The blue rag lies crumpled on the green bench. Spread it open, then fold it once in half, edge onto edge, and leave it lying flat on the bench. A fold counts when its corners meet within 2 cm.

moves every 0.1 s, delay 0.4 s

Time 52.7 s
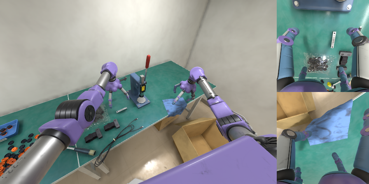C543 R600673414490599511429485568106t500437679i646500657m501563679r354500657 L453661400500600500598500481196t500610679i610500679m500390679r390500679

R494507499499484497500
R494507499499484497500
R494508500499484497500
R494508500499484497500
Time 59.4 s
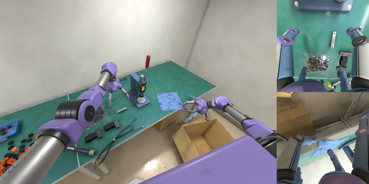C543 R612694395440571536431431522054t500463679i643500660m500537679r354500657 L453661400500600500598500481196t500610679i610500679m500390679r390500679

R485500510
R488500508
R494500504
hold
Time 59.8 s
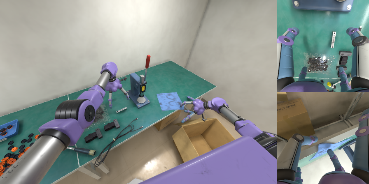C543 R608698398439570537433429522054t500463679i643500660m500537679r354500657 L453661400500600500598500481196t500610679i610500679m500390679r390500679

R500500500
hold
R500499500t500510500i503500497m500491500
R502497500t500513500m500488500
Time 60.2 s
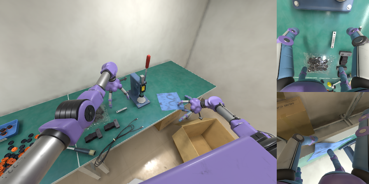C543 R604698400439570537433429522054t500463679i643500660m500537679r354500657 L453661400500600500598500481196t500610679i610500679m500390679r390500679

R503496499t500513500m500488500
R504496499t500513500i503500497m500487500
R503496499t500511500m500487500
R503496499t500507496i503500498m500490495r501500502
R503496499t500504499i504500496m500496499r499500500
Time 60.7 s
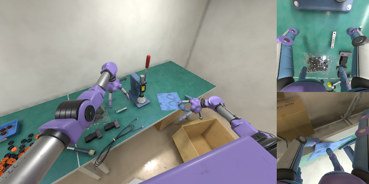C543 R604698400439570538433429522040t500471679i643500660m500531679r354500657 L453661400500600500598500481196t500610679i610500679m500390679r390500679

R503495499t500507497i503500498m500490495r502500502
R503495499t500516492i496500503m500478488r506500505
R503495499t500499501i501500499m500501501r500500499
R503496499t500502499i499500500m500497498r498500498
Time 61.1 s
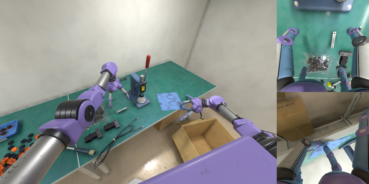C543 R606696400439570538433429522009t500486677i643500660m500514677r354500658 L453661400500600500598500481196t500610679i610500679m500390679r390500679

R503496499t500506496i499500500m500491494r499500499
R503496500i495500504m500489494r504500503
R502498500t500507496i494500505m500490494r506500505
Rt500508496i496500503m500488493r505500504
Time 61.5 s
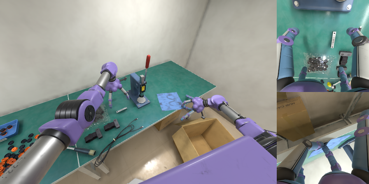C543 R607694399439570538433429522000t500490676i640500663m500509676r361500664 L453661400500600500598500481196t500610679i610500679m500390679r390500679

Ri497500502m500489493r503500502
Rt500507496i497500502m500489494r503500502
Rt500506496m500490494
Rt500505497i498500501m500493496
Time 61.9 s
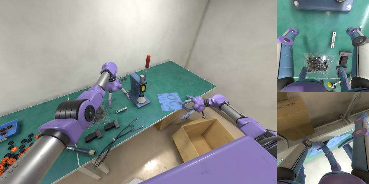C543 R608693399439570538433429522000t500491676i633500668m500509675r367500668 L453661400500600500598500481196t500610679i610500679m500390679r390500679

Rt500504498i498500501m500494497r499500499
Rt500503499i497500501m500495498
Ri496500502m500496498
Ri495500503
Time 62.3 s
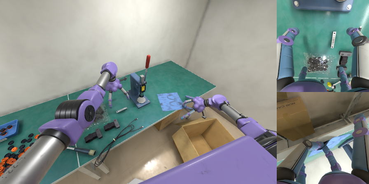C543 R608693399439570538433429522000t500491676i630500670m500509676r372500672 L453661400500600500598500481196t500610679i610500679m500390679r390500679

Ri494500503m500496498
Rt500502499
Ri498500501r494500496
Ri498500501m500497498
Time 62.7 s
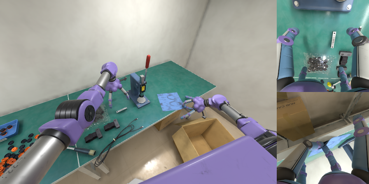C543 R608693399439570538433429522000t500490677i626500672m500510676r376500674 L453661400500600500598500481196t500610679i610500679m500390679r390500679

hold
Ri499500500r494500496
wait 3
Ri501500499
hold
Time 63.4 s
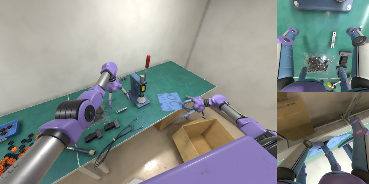C543 R608693399439570538433429522000t500490677i619500676m500510676r374500673 L453661400500600500598500481196t500610679i610500679m500390679r390500679

Rr496500497
hold
hold
hold
hold
Ri501500500
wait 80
R497491504500499499500
R494482509499497497500
R491474513498495496500m500497499
R489470514497494495500
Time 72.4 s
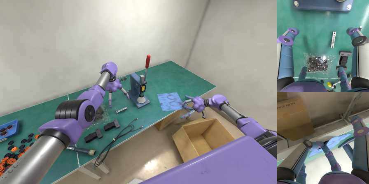C543 R608693399439570538433429522000t500490677i621500674m500510676r373500672 L453661400500600500598500481196t500610679i610500679m500390679r390500679

R487468514497493494500
R486467513497492493500
R484468512497492493500
R484468511498492492500
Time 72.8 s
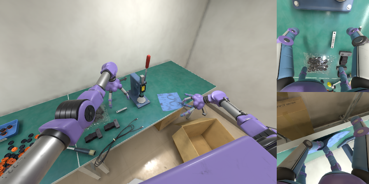C543 R606686402440572534430432520000t500490677i621500674m500510676r373500672 L453661400500600500598500481196t500610679i610500679m500390679r390500679

R483470509498491492500
R483473507497490492500
R483481504498490492500
R484489501498491491500
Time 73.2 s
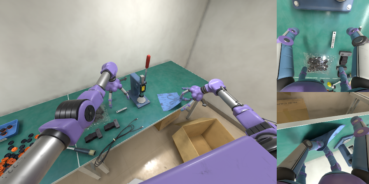C543 R600673408444579525421440515000t500490677i621500674m500510677r373500672 L453661400500600500598500481196t500610679i610500679m500390679r390500679

R484498497498491491500
R484504495499491492500
R485509493499491492500
R484512491499490491500
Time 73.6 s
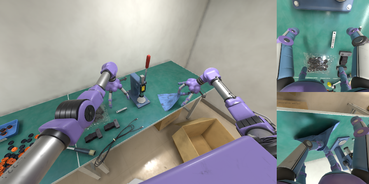C543 R594662410451585516414449507000t500490677i621500674m500510677r373500672 L453661400500600500598500481196t500610679i610500679m500390679r390500679

R484515490500490491500
R484516490500491491500
R485516490500491491500
R484517490501491491500
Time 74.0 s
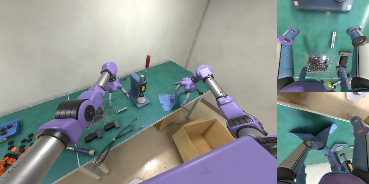C543 R587663408461592508408462494000t500490677i621500674m500510677r373500672 L453661400500600500598500481196t500610679i610500679m500390679r390500679

R484519489501491492500
R485520489501491492500
R485520490502490491500
R485520490502491491500
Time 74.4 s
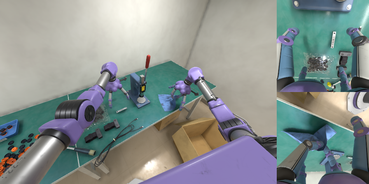C543 R581669404473596503405474481000t500490677i621500674m500510677r373500672 L453661400500600500598500481196t500610679i610500679m500390679r390500679

R484519491502491492500
R485517493502491492500
R488514494502493493500
R491510496502495495500
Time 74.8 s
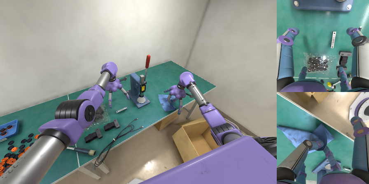C543 R574678399485599503407487467000t500490677i621500674m500510677r373500672 L453661400500600500598500481196t500610679i610500679m500390679r390500679

R495506498
R498502499501499499500
hold
hold
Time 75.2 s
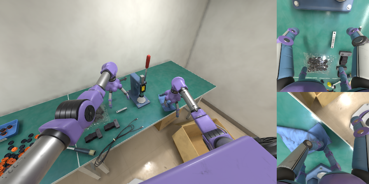C543 R569685396496600505411499455000t500490677i621500674m500510677r373500672 L453661400500600500598500481196t500610679i610500679m500390679r390500679

R500502500500498500500
R499504500499496500500
R498505500499496500500
R499504500500496500500
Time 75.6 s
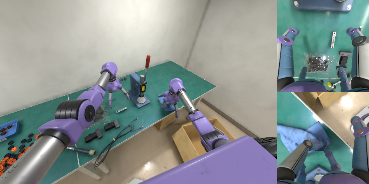C543 R567687395498600506412501453000t500490677i621500674m500510677r373500672 L453661400500600500598500481196t500610679i610500679m500390679r390500679

R499504499500495500500
R499504499500495501500
R499504500500496501500
R499504499499496500500
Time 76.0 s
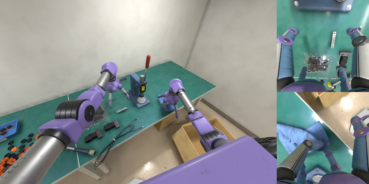C543 R567688395498600505414501449000t500490677i621500674m500510677r373500672 L453661400500600500598500481196t500610679i610500679m500390679r390500679

R499505499499496500500
R499504500500496500500
hold
R499501500500499500500
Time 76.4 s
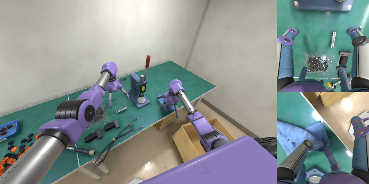C543 R567690395497600505418500443000t500490677i621500674m500510677r373500672 L453661400500600500598500481196t500610679i610500679m500390679r390500679

hold
hold
hold
R499499499r495500496
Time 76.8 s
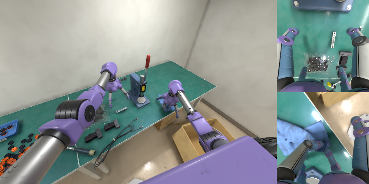C543 R566691395497600504421500439000t500490677i621500674m500510677r373500672 L453661400500600500598500481196t500610679i610500679m500390679r390500679

R499500498501502500500t500499500i506500497m500501500r490500493
R498500497500503500500t500491501i516500490m500508501r484500488
R496501497500504500500t500487501i523500484m500513502r487500490
R493501495500506500500t500488501i516500489m500513502r494500495
R491501493500507500500i511500491r495500496
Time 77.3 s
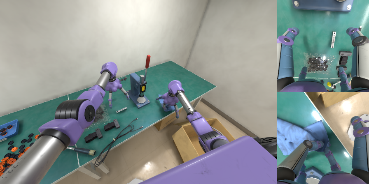C543 R566691395497600504421500439000t500490677i621500674m500510677r373500672 L453661400500600500598500481196t500610679i610500679m500390679r390500679

R490500492500508500500r491500492
R489500492500509500500r491500492
R488500491500509500500r495500496
R487501491499509500500i503500497r497500497
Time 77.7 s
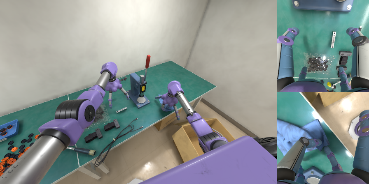C543 R565691393497600505418500443018t500480678i639500663m500518678r361500664 L453661400500600500598500481196t500610679i610500679m500390679r390500679

R488500491499508500500i503500497r498500498
R489500492500507500500r499500499
R492499494500506500500i503500497
R494498496500504500500i503500497
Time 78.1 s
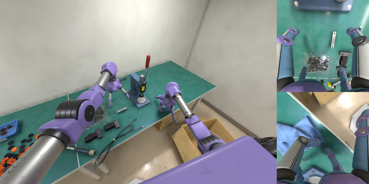C543 R559692390498600505410500455028t500476679i642500661m500524679r356500659 L453661400500600500598500481196t500610679i610500679m500390679r390500679

R496498497500502500500i503500497
R497497497i506500494
Ri507500494
hold
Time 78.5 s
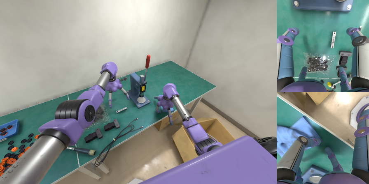C543 R555691386498600505406500466029t500476679i640500662m500524679r354500657 L453661400500600500598500481196t500610679i610500679m500390679r390500679

Ri503500497
Ri503500497
R500498500t500493500m500507500
R500489500500501500500t500492500m500508500
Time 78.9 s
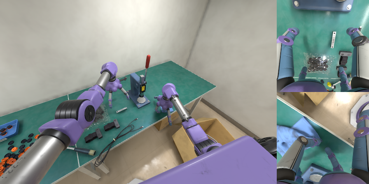C543 R554690385499600506405501467029t500476679i640500662m500524679r354500657 L453661400500600500598500481196t500610679i610500679m500390679r390500679

R500479501500502500500i505500496
R503471505499506500500
R509467511499510500500i503500497
R520473521498513500500
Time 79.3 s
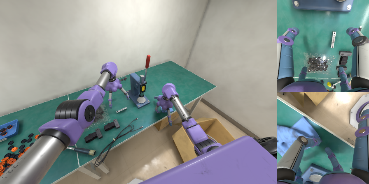C543 R554690385499600505405500467031t500474679i642500661m500525678r354500657 L453661400500600500598500481196t500610679i610500679m500390679r390500679

R529482530497515500500
R534489535497516500500
R535492536498516500500
R535496535499516500500
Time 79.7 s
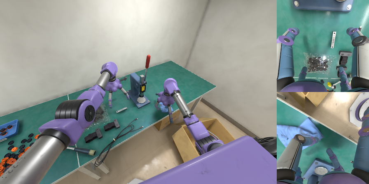C543 R555679387499600505403500476044t500468679i646500657m500532679r354500657 L453661400500600500598500481196t500610679i610500679m500390679r390500679

R535498535500516500500
R535500535500517500500
R535502534500517499500
R535504533500517499500
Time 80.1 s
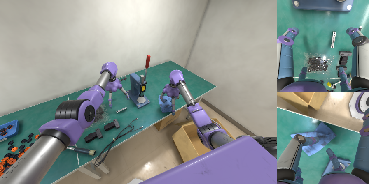C543 R567673399499600501400500496044t500468679i646500657m500532679r354500657 L453661400500600500598500481196t500610679i610500679m500390679r390500679

R533504531501516499500
R529505527502513499500
R522505521502510498500
R512503512
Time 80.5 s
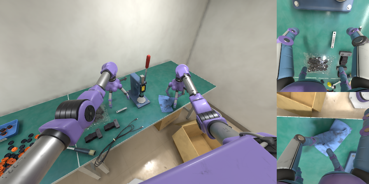C543 R582673414499600499402499521044t500468679i646500657m500532679r354500657 L453661400500600500598500481196t500610679i610500679m500390679r390500679

hold
R501501501501500499500
hold
hold
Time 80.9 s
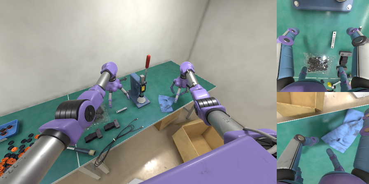C543 R596675427498600498410499543044t500468679i646500657m500532679r354500657 L453661400500600500598500481196t500610679i610500679m500390679r390500679

R499501500501503500500t500504500m500496500
R499501501501507501500
R499501501501511502500t500504500m500495500
R499501502502513502500t500504500m500495500
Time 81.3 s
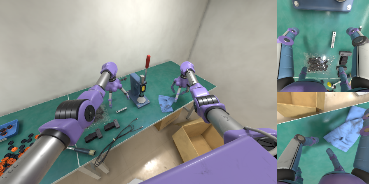C543 R597675428499600499410500544044t500468679i646500657m500532679r354500657 L453661400500600500598500481196t500610679i610500679m500390679r390500679

R498502502502515502500t500504500m500495500
R497502503502515503500t500503499i498500502m500496498r502500502
R497503502502515503500t500502500i500500501m500498500r501500500
R498503502502516502500t500502499i498500502m500496498r502500501
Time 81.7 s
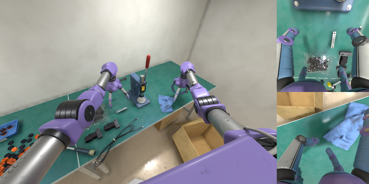C543 R597675429498600501415498552037t500472679i646500657m500528679r354500657 L453661400500600500598500481196t500610679i610500679m500390679r390500679

R498503502503516502500t500504498i495500505m500494497r505500504
R497502502503516502500t500501500i500499500m500499500r497500497
R497503502503515502500t500502499i499500500m500497499r497500497
R497504502503515502500t500502499i496500503m500498499r499500500
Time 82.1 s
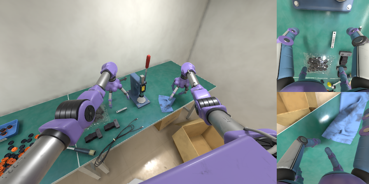C543 R596676430495600504429493570028t500476678i646500658m500523678r354500658 L453661400500600500598500481196t500610679i610500679m500390679r390500679

R498504502503516502500t500498501i503500498m500503502r493500494
R498504502503516502500t500497502r492500493
R497504502503515501500
R497505502503515501500m500502501
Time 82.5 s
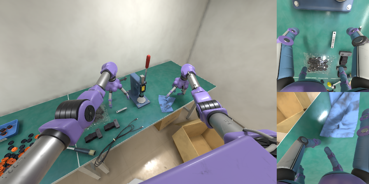C543 R595677431494599509446489583023t500478677i643500660m500520677r361500664 L453661400500600500598500481196t500610679i610500679m500390679r390500679

R497504502504516501500
R497505502504516500500
R497506502503515500500
R496506502503515500500
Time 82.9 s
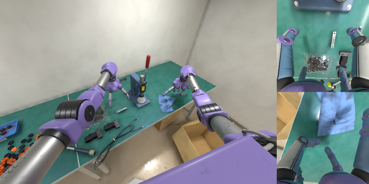C543 R594679432495599515467484593026t500477678i645500659m500522678r355500659 L453661400500600500598500481196t500610679i610500679m500390679r390500679

R497506502503516500500
R497506502504516500500
R497507502503514500500
R497507502503513499500
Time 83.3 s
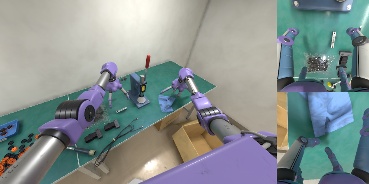C543 R592681433499598521493479598027t500476679i646500658m500523679r354500658 L453661400500600500598500481196t500610679i610500679m500390679r390500679

R497505502502511499500
R498504501502508499500
hold
hold
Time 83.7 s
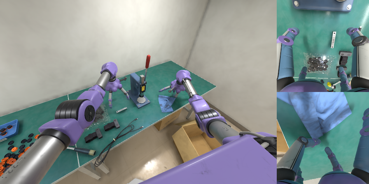C543 R591684434504597525515475596028t500476679i646500658m500523679r354500658 L453661400500600500598500481196t500610679i610500679m500390679r390500679

hold
R500503500
R500507500
R500509500
